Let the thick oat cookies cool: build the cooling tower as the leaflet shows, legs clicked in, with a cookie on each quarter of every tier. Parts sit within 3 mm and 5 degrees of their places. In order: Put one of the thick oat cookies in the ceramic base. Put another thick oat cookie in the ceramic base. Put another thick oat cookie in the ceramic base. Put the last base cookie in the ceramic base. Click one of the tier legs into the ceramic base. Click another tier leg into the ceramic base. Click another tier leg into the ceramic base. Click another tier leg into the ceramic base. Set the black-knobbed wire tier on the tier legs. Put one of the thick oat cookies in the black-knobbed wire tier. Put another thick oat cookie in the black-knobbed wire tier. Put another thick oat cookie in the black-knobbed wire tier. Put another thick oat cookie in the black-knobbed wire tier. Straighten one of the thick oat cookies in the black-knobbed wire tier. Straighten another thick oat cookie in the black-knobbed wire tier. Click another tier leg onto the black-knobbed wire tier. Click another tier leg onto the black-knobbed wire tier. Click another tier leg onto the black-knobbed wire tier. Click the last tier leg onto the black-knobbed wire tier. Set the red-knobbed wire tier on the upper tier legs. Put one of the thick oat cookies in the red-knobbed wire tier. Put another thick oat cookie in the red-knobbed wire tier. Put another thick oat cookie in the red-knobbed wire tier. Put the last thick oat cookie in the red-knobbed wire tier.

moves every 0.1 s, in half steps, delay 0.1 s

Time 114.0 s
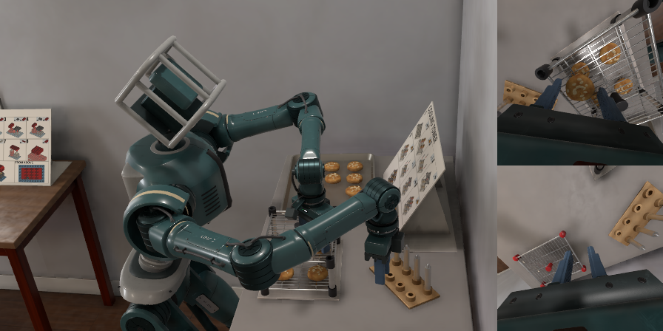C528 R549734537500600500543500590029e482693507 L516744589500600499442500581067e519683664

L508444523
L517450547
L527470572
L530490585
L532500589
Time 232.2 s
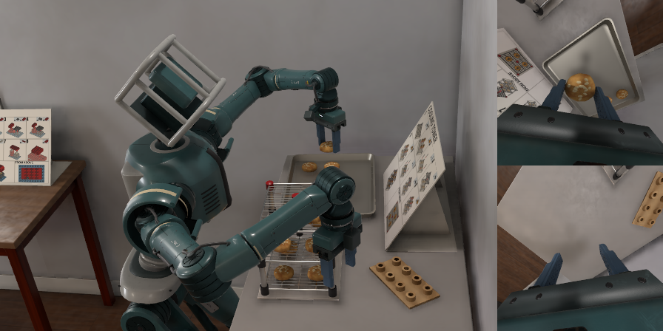C528 R524714518500600501566499576070e458684492 L534723675500600500442500582053e492688734

L464454427
L464456425
L463462423
L463470421
L464480418e530464449
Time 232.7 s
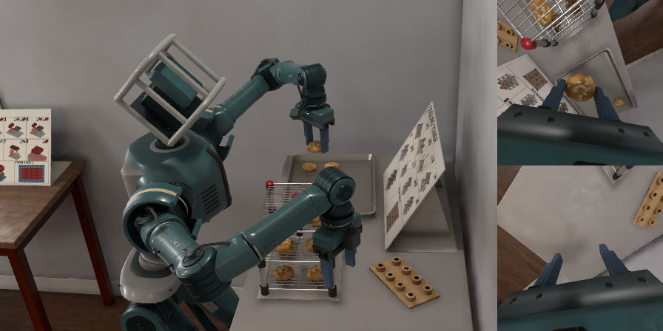C528 R524714518500600501566499576070e458684492 L524712654500600500442500582053e501678722

L462488417
L459494416
L460496417
L460498417
L459500416e520470427
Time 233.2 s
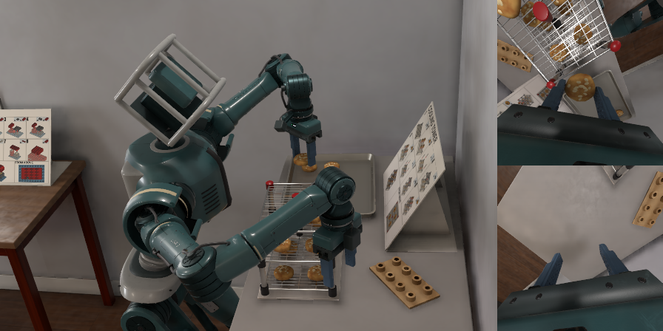C528 R524714518500600501566499576070e458684492 L513710631500600500442500582053e509670704

L459500414
L459498416
L459500414
L459500414
L462500419e497478418
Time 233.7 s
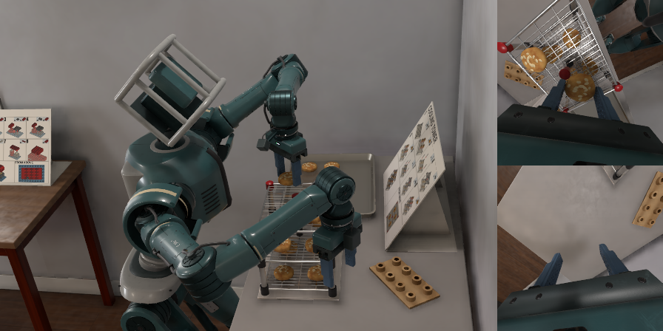C528 R524714518500600501566499576070e458684492 L501710608500600500442500582053e512663681

L466502424
L471514437
L477526450
L488538470
L496544486
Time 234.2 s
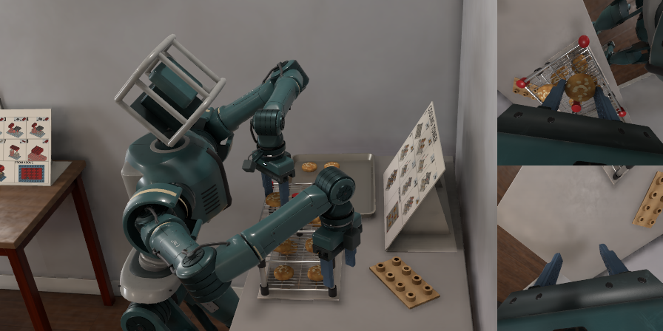C528 R524714518500600501566499576070e458684492 L494715592500600500442500582053e511662665

L499540498
L500530500
L502520501
L502512501
hold
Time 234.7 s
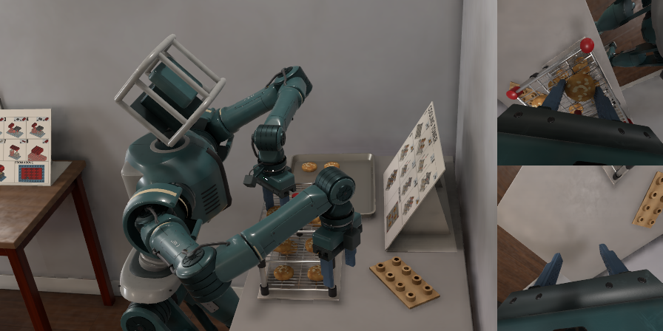C528 R524714518500600501566499576070e458684492 L494723592500600500442500582053e513665664

L498500501
hold
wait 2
L499500502
L497502503
L499504502
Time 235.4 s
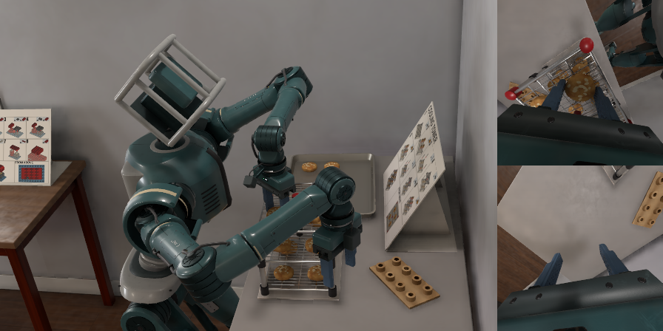C528 R524714518500600501566499575070e458684492 L494723592500600500442500582053e513665665

L499506502
L500506500
L500504500
L500504500
L500504500
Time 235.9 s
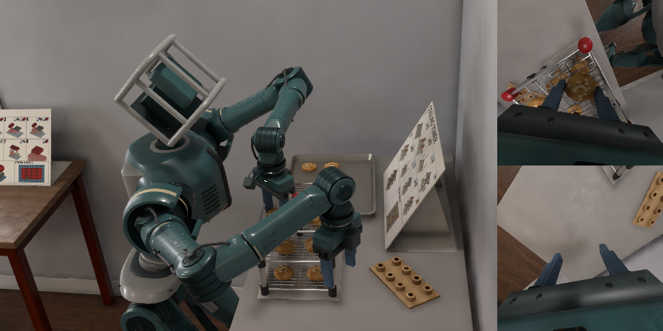C528 R524714518500600501566499575070e458684492 L494724593500600500442500582053e513666665

L500504500
L500504500
L500500500
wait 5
L500500500500500500515
hold
hold
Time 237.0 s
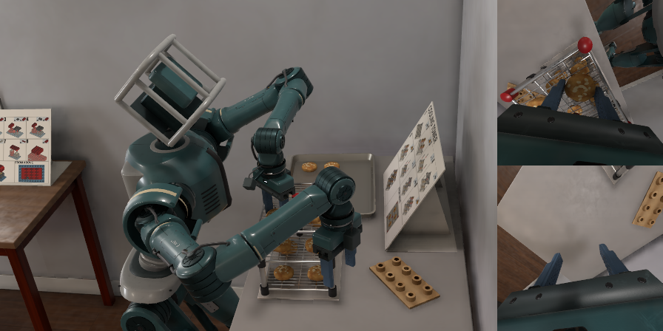C528 R524714518500600501566499576070e458684492 L494724593500600500442500582063e514666665

hold
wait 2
L500492500
L500482500
L500464500
L501448504
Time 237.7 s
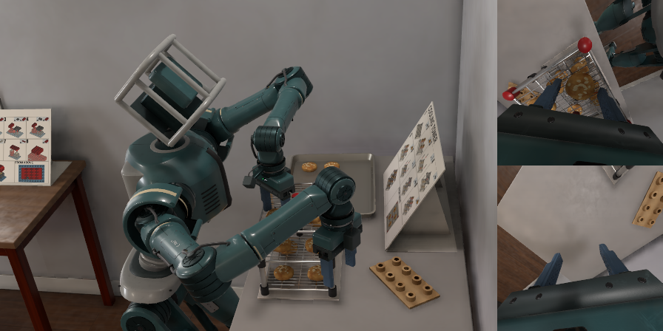C528 R524714518500600501566499576070e458684492 L494721593500600500442500582068e513664665

L509444525
L517450549
L526470574
L529490587
L530500591e496514594
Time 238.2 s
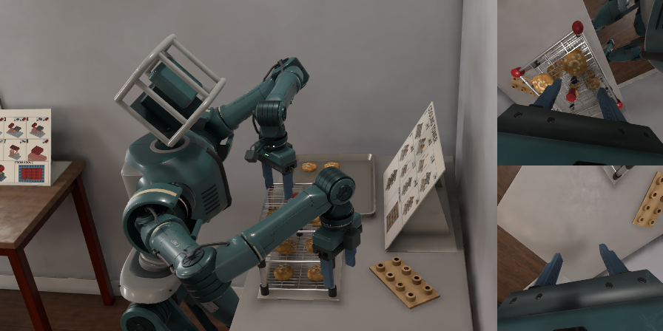C528 R524714518500600501566499576070e458684492 L498710605500600499442501582068e512663681

L531500593
L529500594
L528502592
L530502591
L532502591e466526583
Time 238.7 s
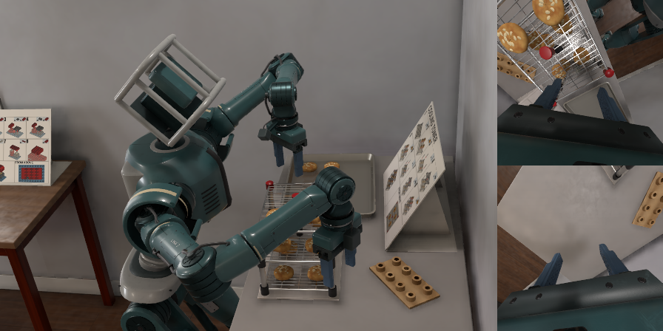C528 R524714518500600501566499576070e458684492 L506710631500600499442501582068e508670707

L531502593
L529502596
L530508591
L532516589
L531528587e451536558
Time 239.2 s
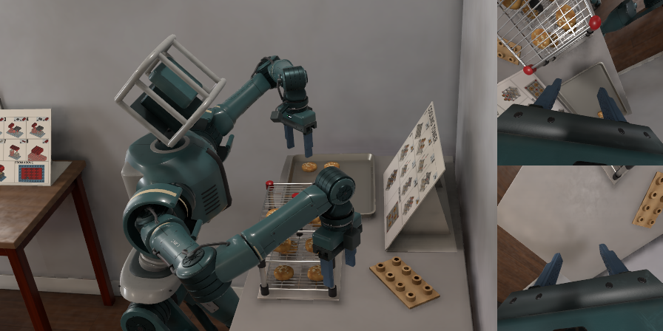C528 R524714518500600501566499576070e458684492 L515712656500600499442501582068e496680727

L529538587
L529542586
L528548584
L529550581
L529550579
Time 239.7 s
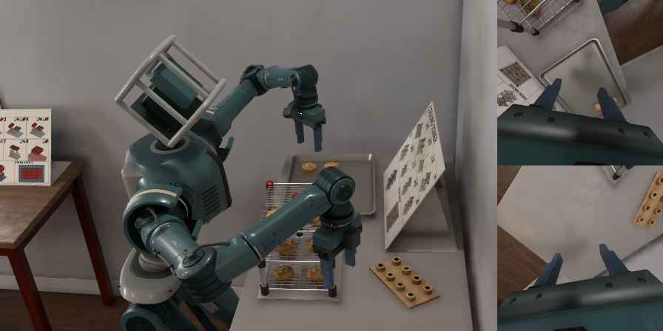C528 R524714518500600501566499576070e458685492 L523723680500600499442501582068e482692740

L529550579
L528550577
L528550575
L528548577
L529546579
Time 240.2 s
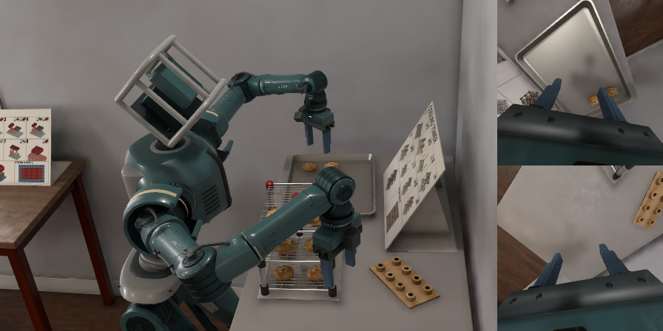C528 R524714518500600501566499576070e458685492 L531737701500600499442500582068e472698746

L527546578
L525548580
L524550583
L523550581
L524552576
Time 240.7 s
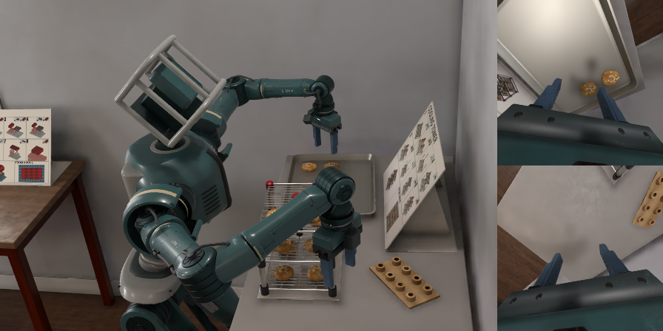C528 R524714518500600501566499576070e458685492 L538750724500600499442500582068e467701748

L522560560
L517570543
L510568522e508500498
L502560508
L502548499
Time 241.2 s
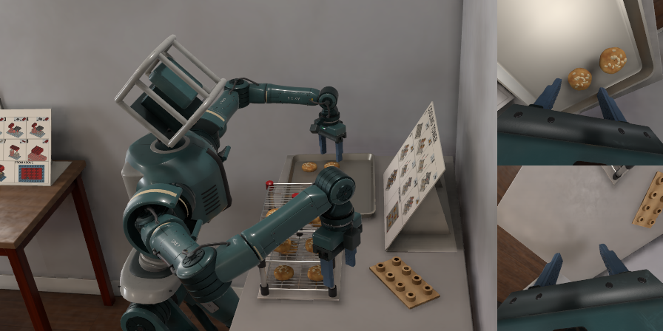C528 R524714518500600501566499576070e458684492 L543767736500600499442500582068e469702747

L502538499
L500524500
L498514501
L500506500
hold
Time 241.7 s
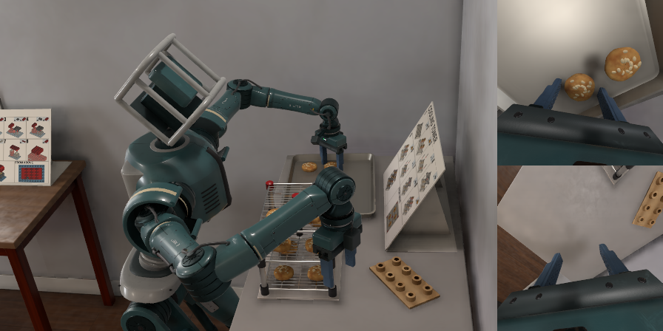C528 R524714518500600501566499575070e458684492 L543775737500600500442500582068e470703747

hold
L500498500500500500497
L500498500500500500509
L500500500500500500497
hold
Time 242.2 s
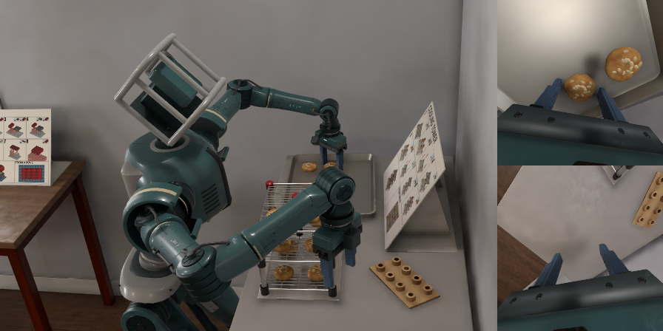C528 R524714518500600501566499576070e458684492 L543775736500600500442500582066e470702747

hold
L500500500500500500497
hold
L500500500500500500497
hold
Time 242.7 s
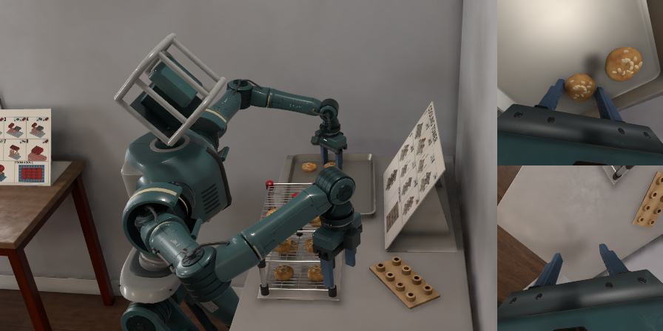C528 R524714518500600501566499576070e458684492 L543775736500600500442500582056e470703747

L500500500500500500497
hold
L500500500500500500497
hold
hold
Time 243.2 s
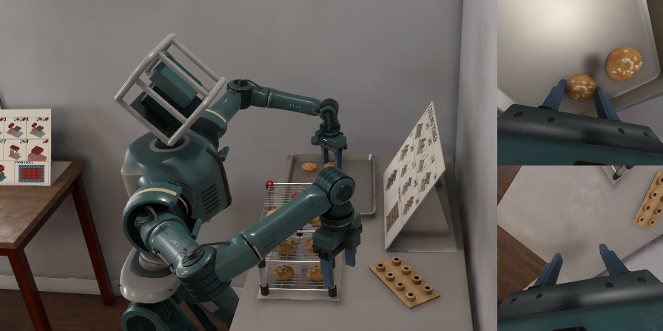C528 R524714518500600501566499576070e458684492 L543775736500600500442500582052e470703747

L500500500500500500496
L500500500500500500509
hold
hold
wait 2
L500490500
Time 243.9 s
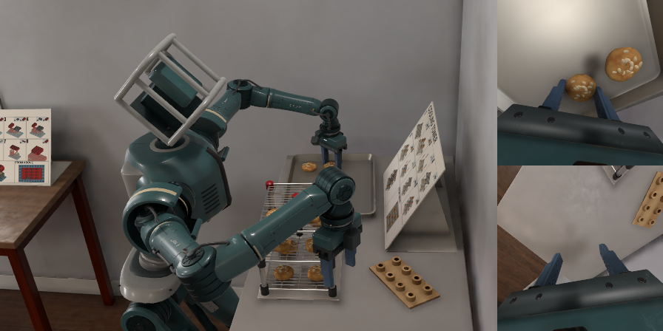C528 R524714518500600501566499576070e458684492 L543775736500600500442500582052e470703747

L500476500
L499454496
L497438488
L496430470
L493434448
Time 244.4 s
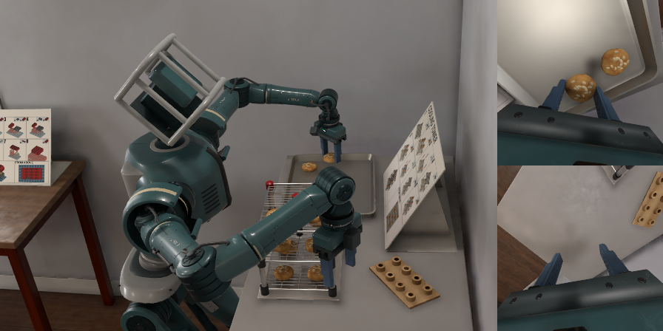C528 R524714518500600501566499576070e458684492 L542762733500600500442501582052e468701747

L488442431
L486446421
L485448417
L486450417
L485452419e524484490
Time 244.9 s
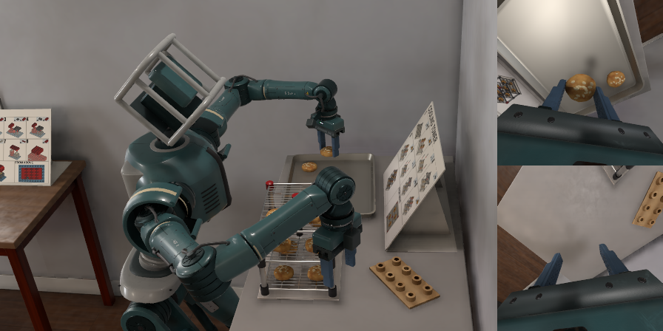C528 R524714518500600501566499576070e458684492 L538747712500600500442500582052e472699746

L485454417
L483454420
L484454422e535480483
Re502508501 L485452419
L485452419e544474472
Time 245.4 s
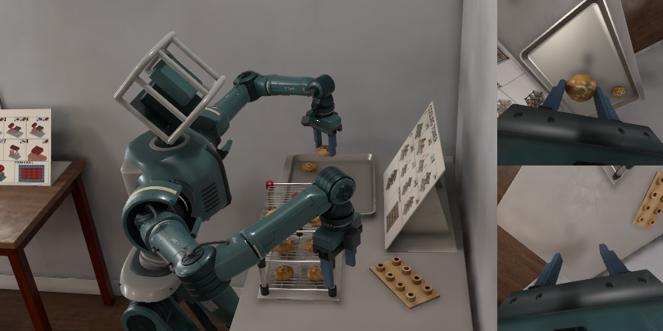C528 R524714518500600501566499576070e458684491 L534734690500600500442500582052e482694741

L487454419
L487450419
L485454419
L487456419
L486460417
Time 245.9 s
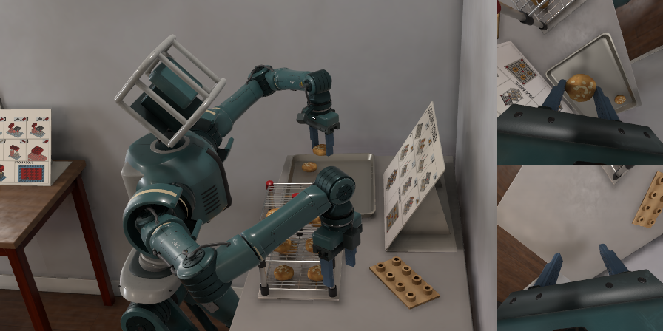C528 R524714518500600501566499576070e459685492 L530721667500600500442500582052e495686730

L484466415e542464448
L484474413
L484480409
L484486407
L484492407
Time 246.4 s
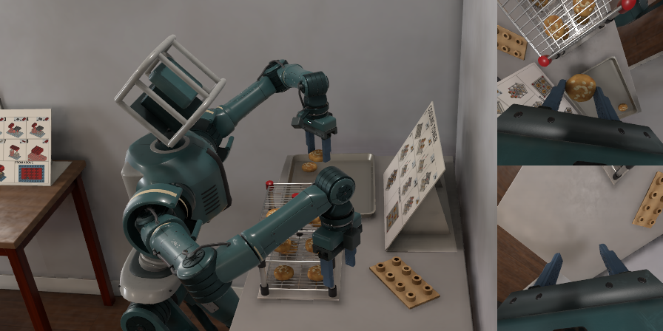C528 R524714518500600501566499576070e459685492 L525714643500600500442500582052e507677713

L483496411e529474430
L485500417
L487504425
L489510435
L491522451
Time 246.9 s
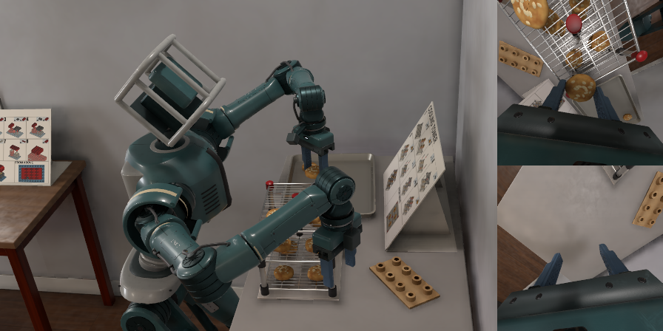C528 R524714518500600501566499575070e459685492 L521714621500600500442500582052e514673694

L494534469
L498534484
L500528494
L499518498
L500512500
